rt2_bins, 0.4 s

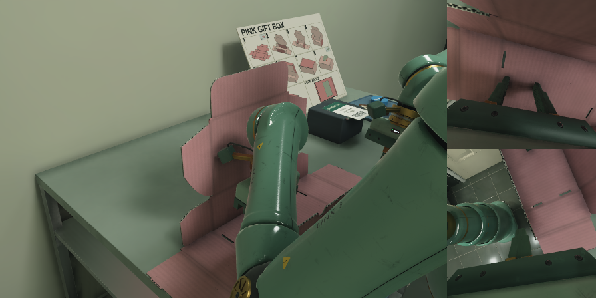R 300 -139 884, 6 37 -93, 98 -17 0, 0. L 399 89 836, 9 0 -100, 0 -100 0, 50. Base. Camera 42 533 1290, 64 -62 -45, -70 -72 1

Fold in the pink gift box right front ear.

0 129 125 118 128 128 128 255 128 128 128 128 128 128 139 128 128 128
